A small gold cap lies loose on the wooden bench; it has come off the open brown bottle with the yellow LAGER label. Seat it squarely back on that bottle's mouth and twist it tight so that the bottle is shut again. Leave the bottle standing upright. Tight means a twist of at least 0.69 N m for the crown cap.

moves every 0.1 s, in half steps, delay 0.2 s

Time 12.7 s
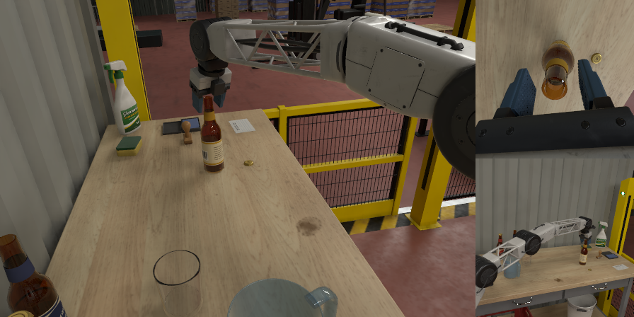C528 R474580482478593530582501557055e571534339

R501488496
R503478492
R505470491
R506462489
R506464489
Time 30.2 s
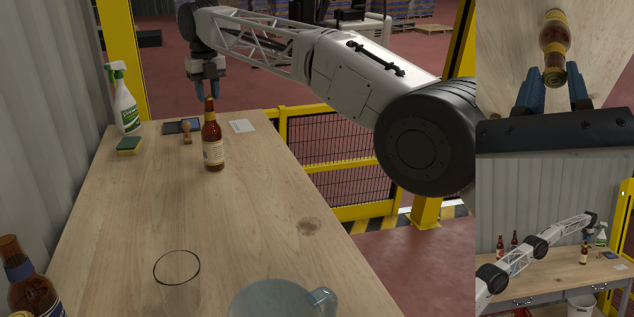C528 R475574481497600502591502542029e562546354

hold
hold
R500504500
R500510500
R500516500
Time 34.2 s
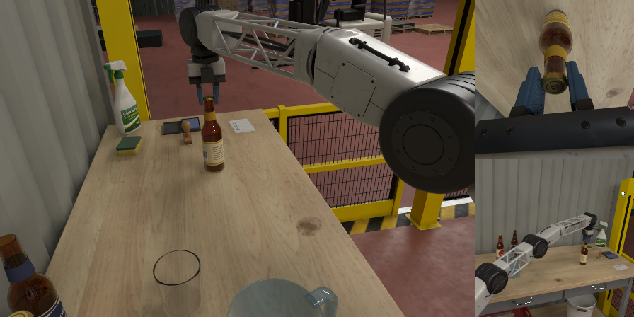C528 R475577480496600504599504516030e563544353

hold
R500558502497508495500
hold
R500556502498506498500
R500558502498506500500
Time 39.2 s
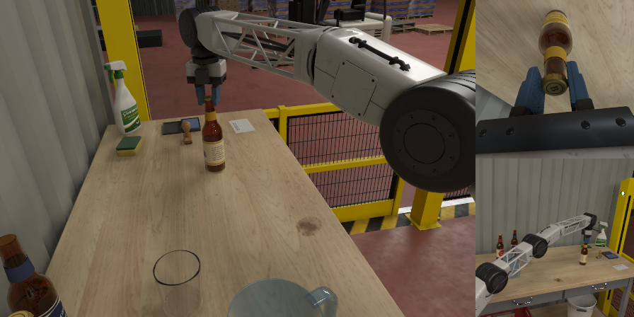C528 R475577480498600505597503477030e563544352

R496568501498508500500
R496568501496508499500
R496568501496508499500
R496568501496510499500
R497568504496512499500
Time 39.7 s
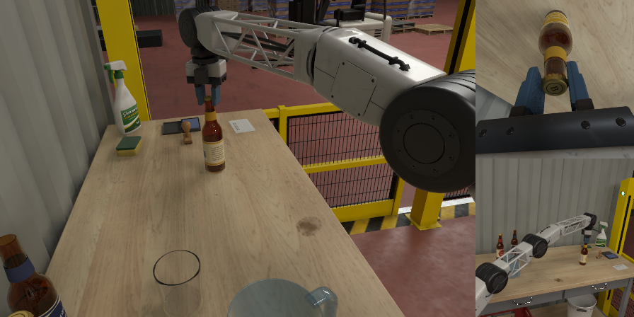C528 R475577480499600505596503473030e563544352

R497568504498514500500
R497568504498514500500
R498568502496516499500
R498566502496516499500
hold
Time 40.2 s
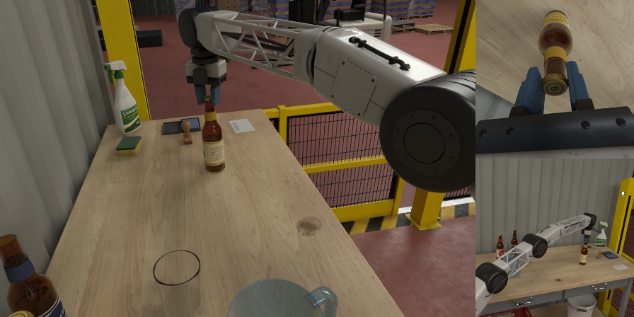C528 R475577480499600505594503466030e563544352

hold
R498568502
R498570502
R498572502
R498574502
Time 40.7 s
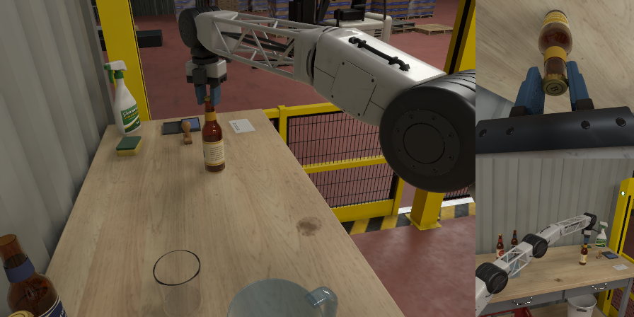C528 R475577480499600505592503462030e563544352

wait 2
R498574502498508500500
R498574502498512500500
R497574504496514499500
R497574504496514499500
R498574502498514500500
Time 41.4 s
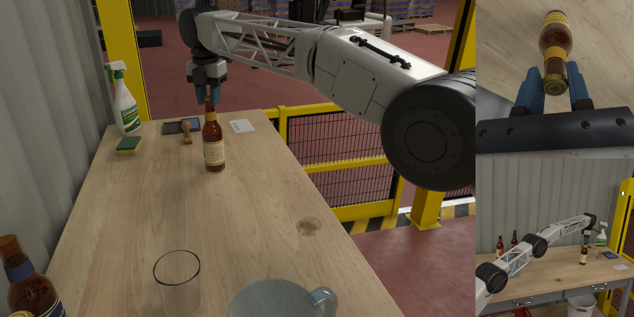C528 R475577480499600505591503458030e563544352

R498574502498514500500
R498576502496514499500
R497574504496512499500
R497574504498510500500
hold
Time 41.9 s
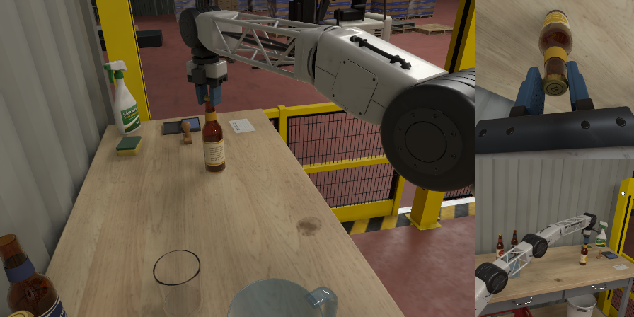C528 R475577480499600505587503451030e563544352

hold
R496574501496504497500
R496574501494504497500
R496574501494504497500
hold
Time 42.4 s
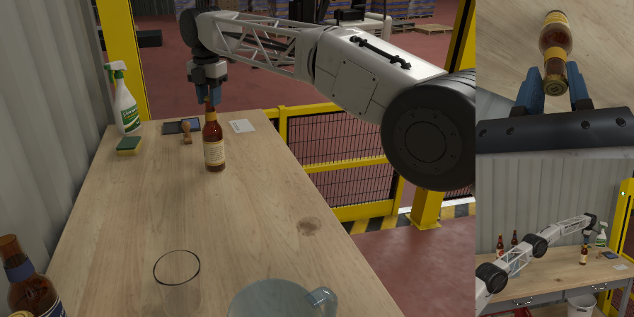C528 R475577480500600505586503449030e563544353

hold
hold
hold
hold
hold
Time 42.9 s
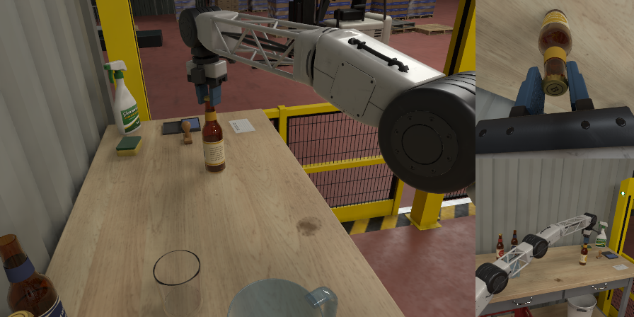C528 R475577480500600504586502449030e563544353

hold
R498574502
R498574502494506497500
R498574502494508497500
R497574504496510497500
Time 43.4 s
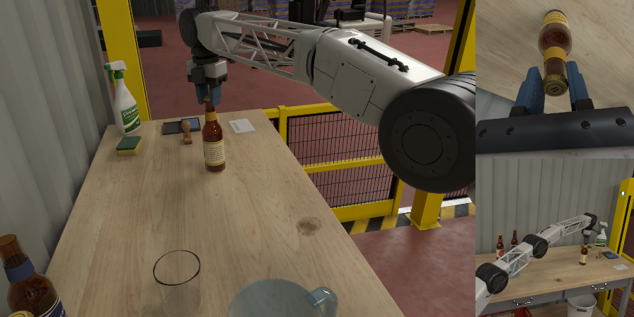C528 R475577480500600503585502448030e562545353

R497574504496510497500
R497574504496512497500
R497574504496514497500
R498574502496514497500
R498574502496512497500
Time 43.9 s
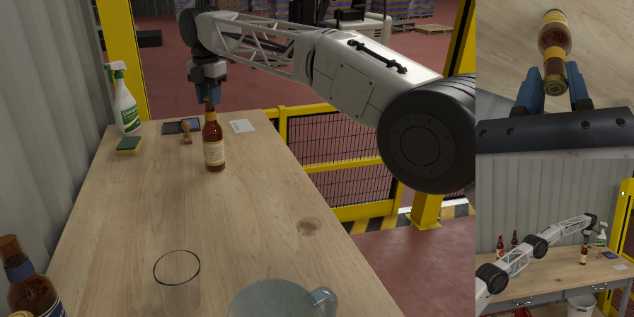C528 R475577480500600503582502443030e562545353

R497574504496512497500
R500574502496514497500
R500572502496514497500
R500572502496514497500
R500572502496512497500
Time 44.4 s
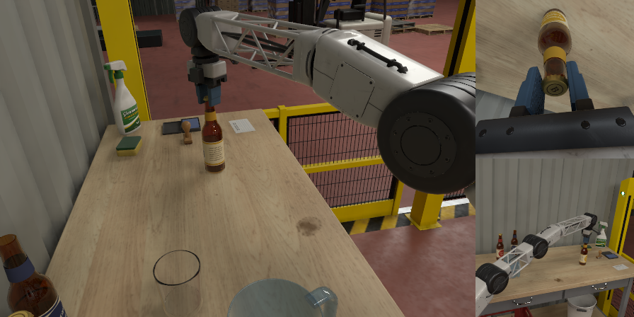C528 R474577480500600503577502437030e562545353

R500572502496512497500
hold
hold
hold
R497568504498506498500
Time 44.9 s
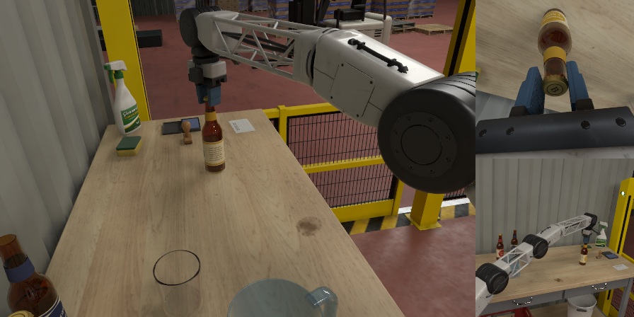C528 R474577480500600503575502434030e562545353

R497566504
R500562502498504498500
R500558502498502498500
R500552502
R500548502500502498500
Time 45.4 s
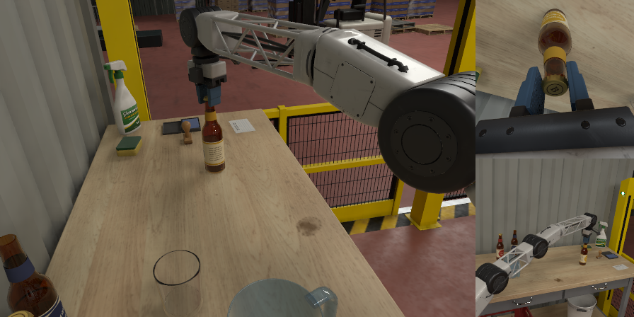C528 R474577480500600503575502434030e563544353

R500544502
R500542500
R500540500
R500538502500502498500
hold
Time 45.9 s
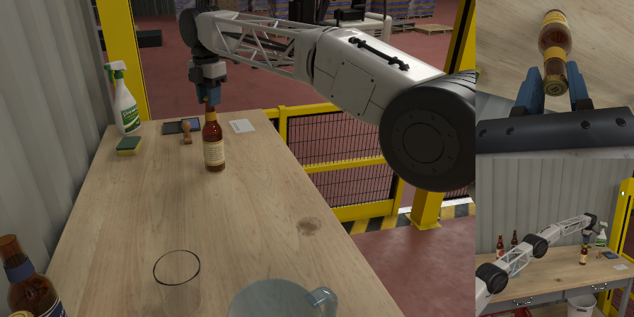C528 R474577480500600504575502434030e563544353

hold
R500534500
R500530500
R500524500
R500518500
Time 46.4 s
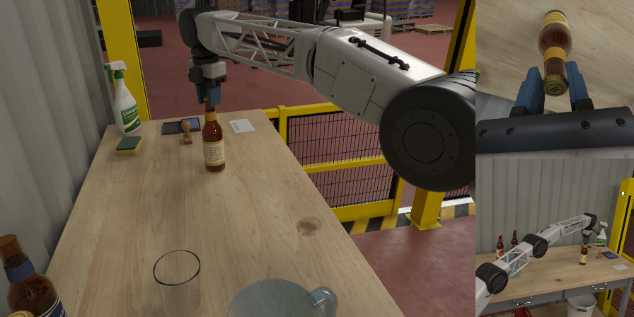C528 R475577480501600504575502434030e563544352

R502514500500500500500
R502508498
R500504498
R500502500
R500500500
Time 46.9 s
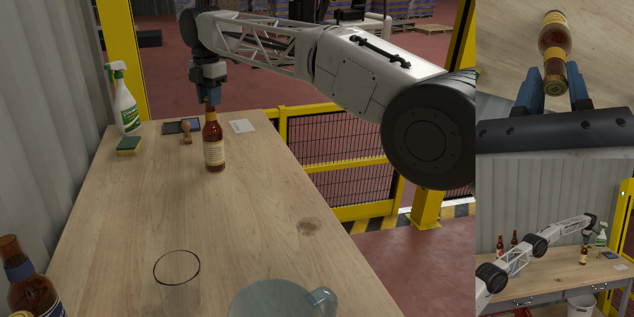C528 R475577480501600504575502434030e563543352

R500498500
hold
hold
hold
hold
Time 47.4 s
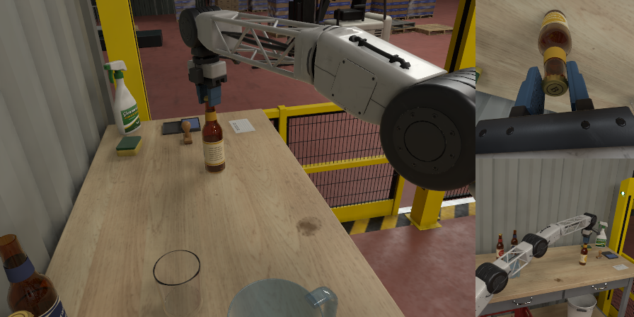C528 R475577480501600504575502434030e563543352

hold
R500496500
hold
hold
R500496500500494500500
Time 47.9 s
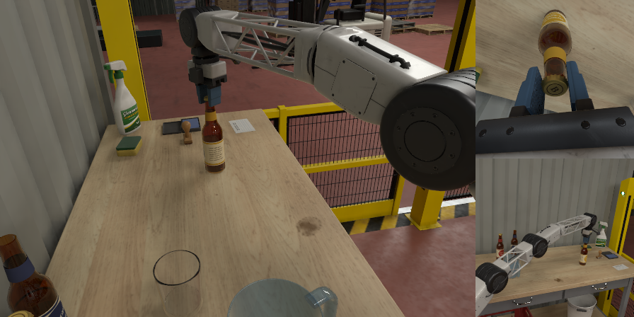C528 R475577480500600504575502434030e563543352

R500496500500486500500
R500496500500478500500
R500496500500472500500
R500498500500468500500
R500498500500468500500
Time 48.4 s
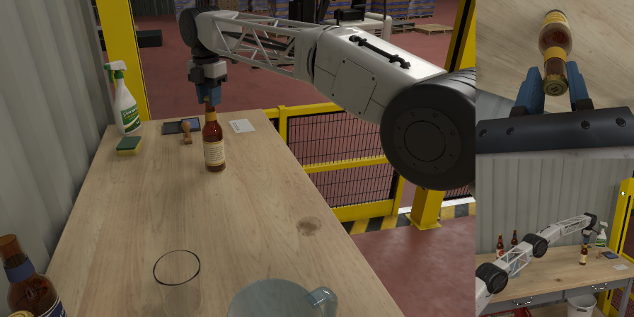C528 R475577480500600504586502448030e563543352

R500498500500476500500
R500500500500484500500
R500502500500490500500
R500502500500496500531
hold
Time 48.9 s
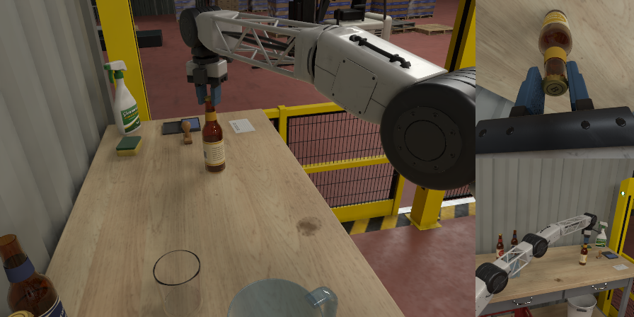C528 R475577480499600504593503464030e563543352

hold
hold
hold
hold
hold
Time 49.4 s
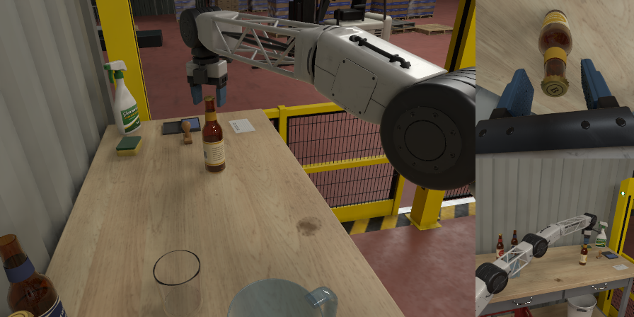C528 R475578480499600504593503464061e563543352

hold
hold
hold
R500502500
hold
hold
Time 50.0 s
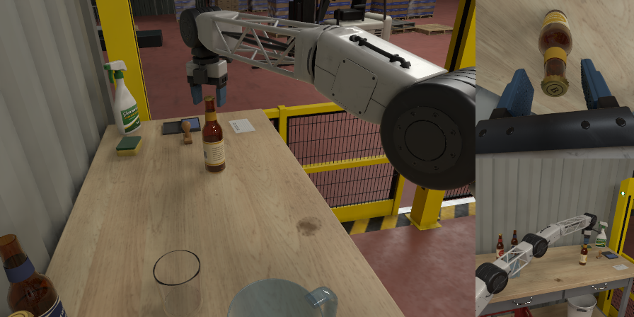C528 R475578480499600504593503464061e563543352

hold
R500494500500500500503
R500486500500500500509
R500476500
R500472500500500500508
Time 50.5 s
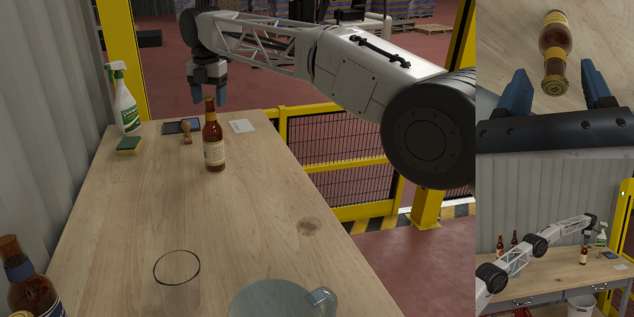C528 R475576480499600504593503464069e563543352

R502470498
R503466496500500500508
R505464497
R507466493500500500506
R512468486
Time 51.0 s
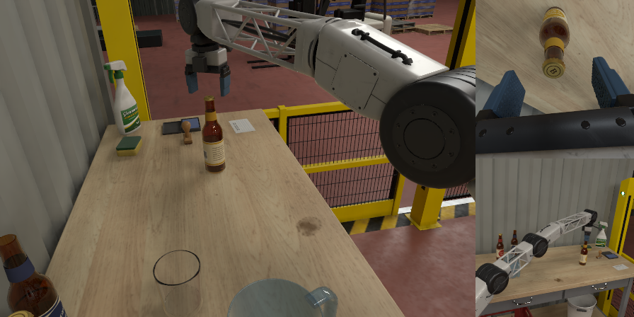C528 R476567479499600504593503464091e563542353

R517466476500500500503
R525470467
R530472460e533414452
R532474456
R534480456
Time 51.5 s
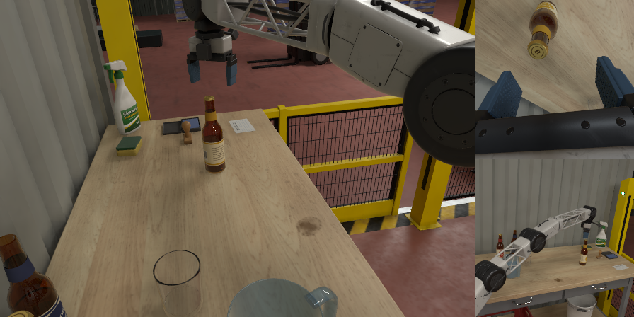C528 R482559471499600504593503464094e569527345

R532482458
R530480460
R530484462
R529484466
R522488473
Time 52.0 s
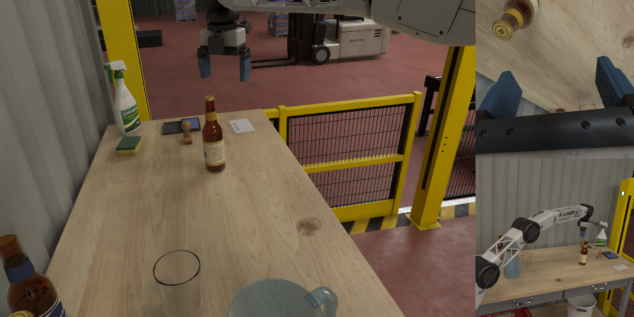C528 R489555461499600504593503464094e577510332

R513494482
R507498491
hold
R500498500
hold
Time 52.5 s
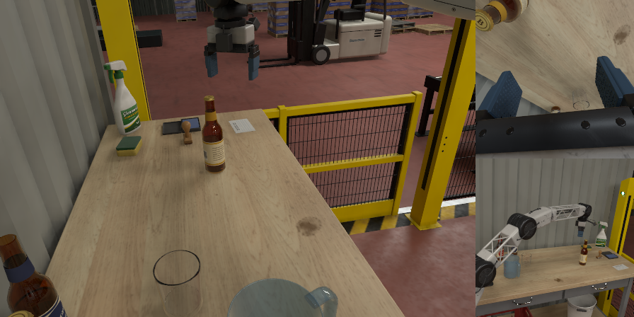C528 R493553457499600504593503464094e580505328

hold
hold
hold
hold
hold
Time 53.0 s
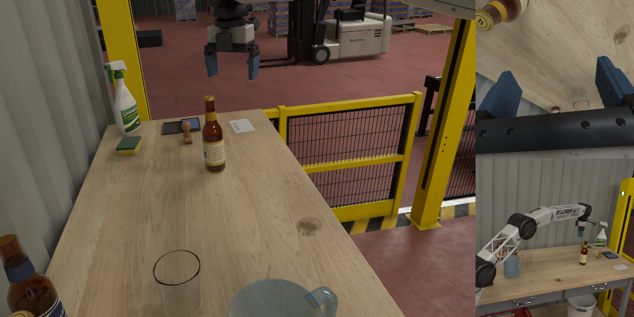C528 R492553457499600504593503464094e580505328

hold
hold
hold
